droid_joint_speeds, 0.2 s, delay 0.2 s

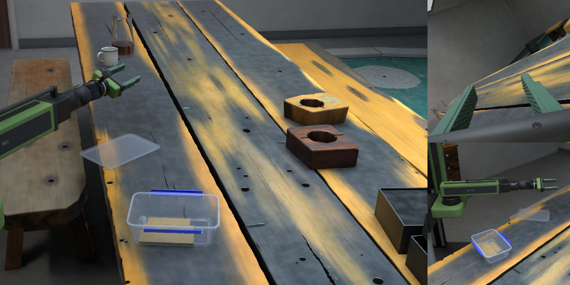R joints -4 56 68 7 -44, 879 32 233, 100 -4 5, -2 -91 -41, 68. Torso joints 471. Camera -810 -1292 969, 79 44 -43, 51 -86 4

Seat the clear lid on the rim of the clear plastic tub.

[-0.30, 0.014, 0.24, 1.00, 0.42, 0.48, 0.000]
